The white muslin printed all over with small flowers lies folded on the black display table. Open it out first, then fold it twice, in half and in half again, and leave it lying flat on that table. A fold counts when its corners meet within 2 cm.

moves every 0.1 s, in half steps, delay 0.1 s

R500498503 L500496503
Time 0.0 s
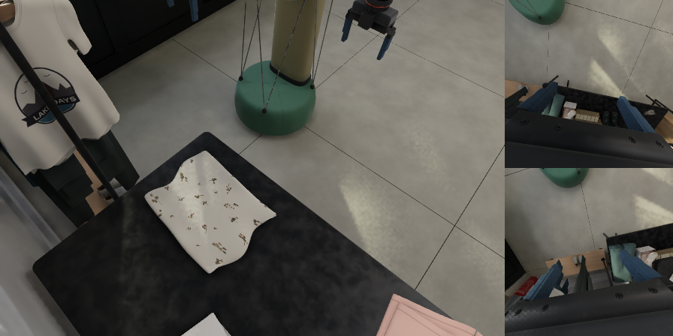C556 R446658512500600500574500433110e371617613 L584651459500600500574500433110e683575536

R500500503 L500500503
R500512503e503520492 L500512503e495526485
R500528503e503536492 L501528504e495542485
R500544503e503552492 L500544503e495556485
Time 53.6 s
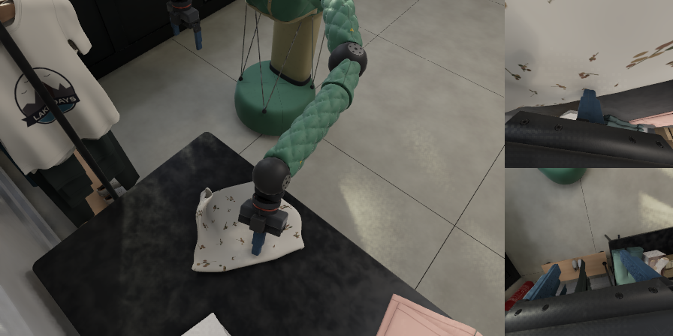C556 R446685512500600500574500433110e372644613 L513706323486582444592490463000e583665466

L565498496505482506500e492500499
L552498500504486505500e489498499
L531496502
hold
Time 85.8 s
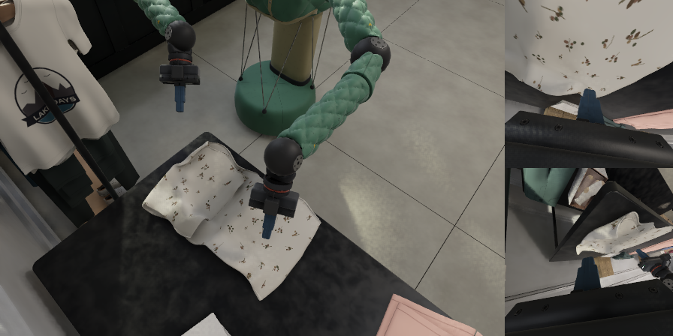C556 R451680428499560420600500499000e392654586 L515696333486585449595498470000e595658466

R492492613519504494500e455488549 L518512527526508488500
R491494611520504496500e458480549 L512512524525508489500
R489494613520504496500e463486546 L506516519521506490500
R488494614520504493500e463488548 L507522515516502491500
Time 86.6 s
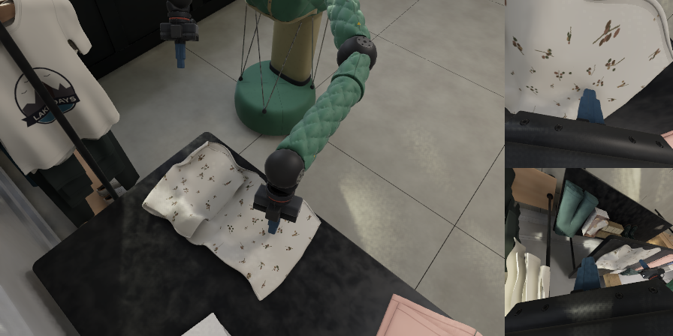C556 R446678473499578437600495492000e372647611 L519706339494596473593495463000e584659466

R492500570
R496498530506502498500 L500500506
R501500504
hold
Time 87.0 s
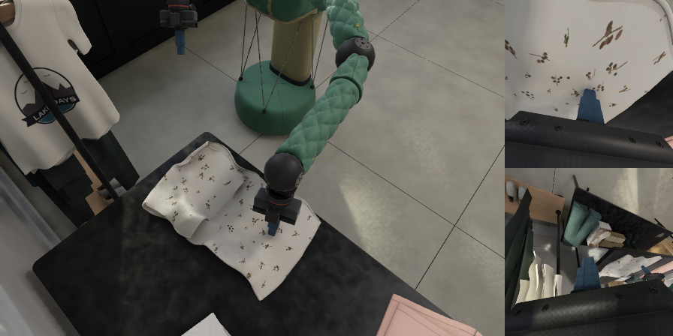C556 R445678484500582442599493490000e369647616 L519708339494596473593495463000e584660466

L500498503
hold
R500496506
R500494506
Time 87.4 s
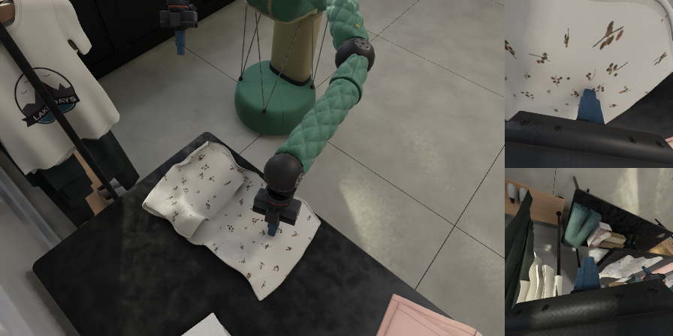C556 R445678484500582443599493490000e369647616 L519708339494596473593495463000e584660466

hold
hold
hold
L510496496496498501500
L525496486493494501500
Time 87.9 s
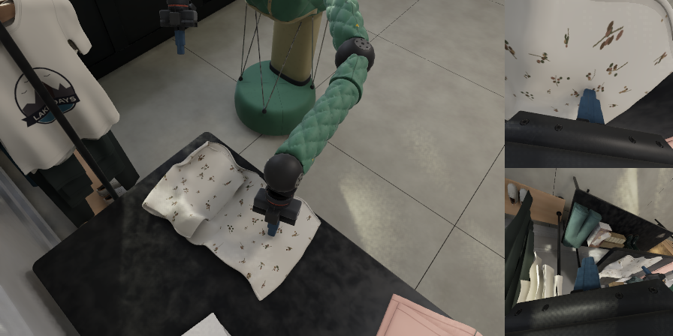C556 R445678484500582443599493490000e369647616 L519708339494596473593495463000e584660466

L542496475490492504500
L551496467485490505500
L559496462483490504500e498508501
L564494461481490503500e501502502
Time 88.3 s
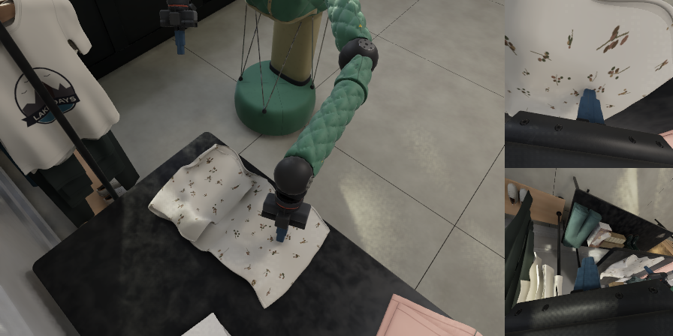C556 R445678484500582443599493490000e369646616 L527708332493593465595495469000e589661466

Re503500495 L567494458480490504500
L567494458480490504500
L562494459480490504500
L556496464480492504500
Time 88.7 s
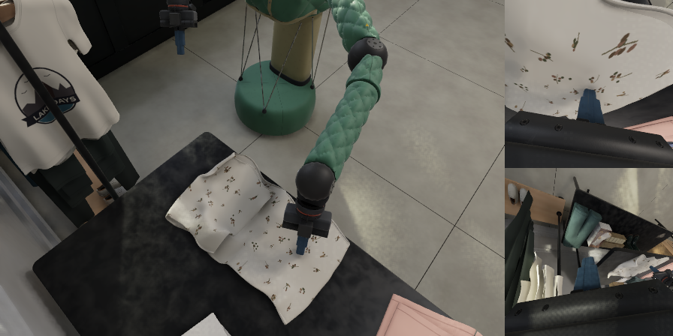C556 R445678484500582443599493490000e369645617 L540707323493588453597494476000e596661467

L549494471481494503500
L537494479486494502500
L521496490
hold
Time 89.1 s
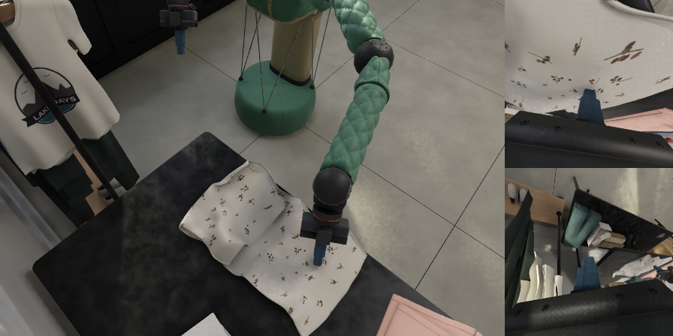C556 R445678484500582443599493490000e369645617 L549707317494582443598494481000e600662467

hold
L498458507
L495424510500502500512
L483426517504514499500
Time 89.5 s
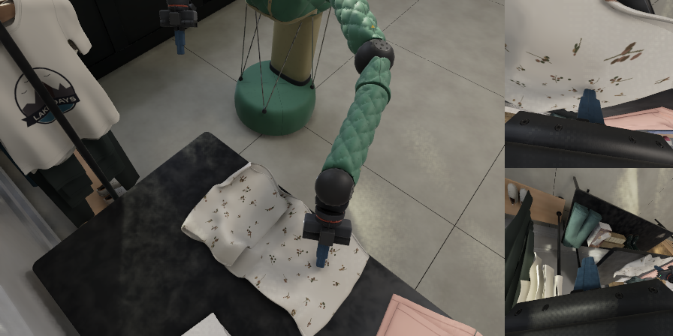C556 R445678484500582443599493490000e369645617 L549703317494582443598494481000e600660467

L474462525511526498524
L458486531514530498500
L446492536514532498512
L433492545514532498500
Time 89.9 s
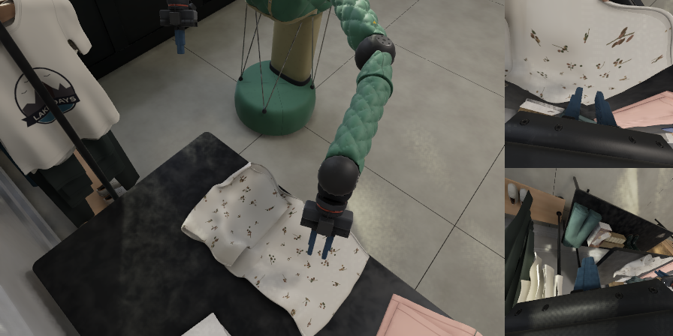C556 R445678484500582443599493490000e369645617 L543696322486586451593495465034e597658467

L423492551516532500510e441498496
L415492555514530501500e437498491
L414492553513528499506e435498495
L424496550510522499500
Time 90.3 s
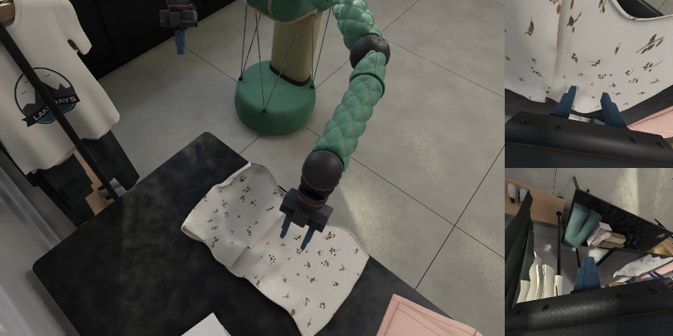C556 R445678484500582443599493490000e369645617 L527696331477590464583499444052e593657466

L432494543508518501504
L446496536507514499500
L458496528504512499500
L475496519503508500500
